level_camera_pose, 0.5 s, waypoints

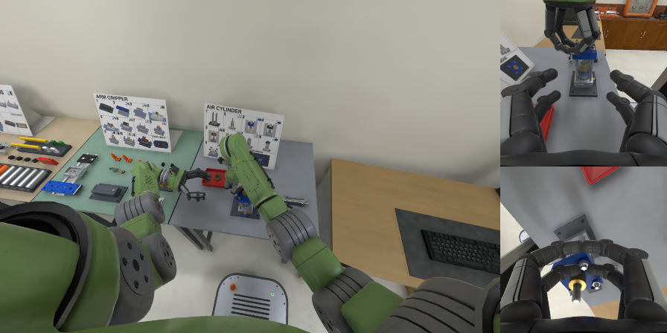R -52 693 396, 0 100 0, 56 0 83, 0, tips 18 -7 130, 18 5 130, -18 12 130, -18 -12 130. L -192 683 386, 96 26 -14, -14 0 -99, 72, tips 18 44 147, 18 -44 147, -18 -43 147, -18 44 146. Base. Camera 843, 0 81 59, 100 0 0
R487673349500600500556500583000t500500500i500500500m500500500r500500500 L452671347596526486486500401072t500500500i500500500m500500500r500500500 B500500500

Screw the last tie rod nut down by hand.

R490673351500600500598500520000t500506497i500491495m500489495r500510495 Lr500500501
